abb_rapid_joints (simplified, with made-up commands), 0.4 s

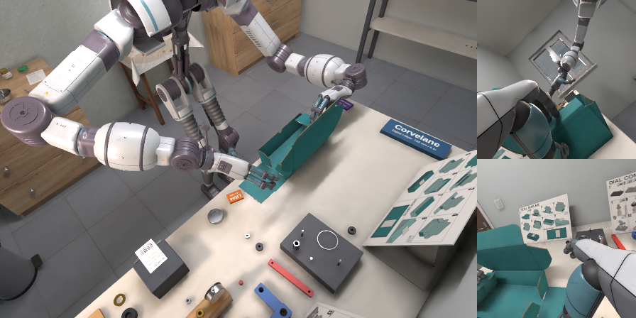R joints 69 79 -76 120 69 -14 63, 597 -240 125, 2 74 -67, 100 -3 0, 119, tips 22 -44 131, 30 159 131, 6 160 132. L joints 37 25 -9 91 105 -85 -82, 632 122 76, 8 -69 -72, 12 73 -68, 54, tips 21 -21 153, 29 -95 155, 5 -96 155. Torso joints 512. Base. Camera 1032 -675 907, -49 41 -77, 73 67 -10
T_ROB_R: MoveAbsJ [68.8,78.8,-76.5,119.7,68.8,-14.3,63.3], v10, fine, tool0;
T_ROB_R: g_MoveTo 119.0;
T_ROB_R: Set_thumb [21.8,-43.7,130.7];
T_ROB_R: Set_index [29.9,159.3,131.1];
T_ROB_R: Set_middle [5.6,159.8,132.0];
T_ROB_L: MoveAbsJ [36.7,24.5,-8.7,90.7,105.3,-84.9,-81.9], v10, fine, tool0;
T_ROB_L: g_MoveTo 53.9;
T_ROB_L: Set_thumb [21.2,-21.2,152.8];
T_ROB_L: Set_index [29.3,-95.3,154.6];
T_ROB_L: Set_middle [5.5,-95.7,154.7];
Set_torso [511.9];
Set_base [0.0,0.0,0.0];

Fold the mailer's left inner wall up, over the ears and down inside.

T_ROB_R: MoveAbsJ [73.4,74.0,-89.2,114.7,76.7,-0.8,57.9], v150, fine, tool0;
T_ROB_R: Set_thumb [21.6,-40.0,133.1];
T_ROB_R: Set_index [29.9,156.2,132.6];
T_ROB_R: Set_middle [5.6,158.7,132.8];
T_ROB_L: MoveAbsJ [36.6,24.6,-8.7,90.9,105.2,-84.8,-81.9], v10, fine, tool0;
T_ROB_L: g_MoveTo 53.6;
T_ROB_L: Set_thumb [21.1,-20.7,152.7];
T_ROB_L: Set_index [30.0,-94.3,154.6];
Set_base [-0.1,0.0,0.0];
